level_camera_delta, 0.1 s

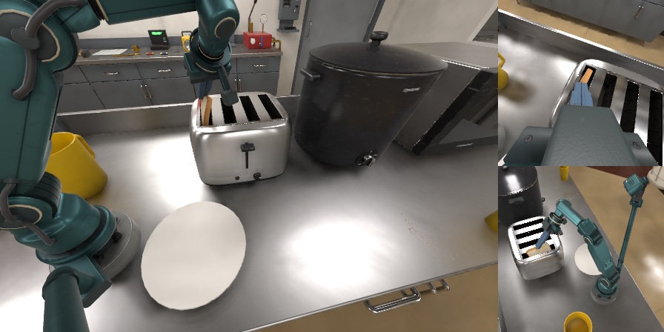R -122 170 443, -35 69 63, 87 -1 49, 0. Camera 1310, 0 70 71, 100 0 0

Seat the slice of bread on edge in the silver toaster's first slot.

R499515499497500500500
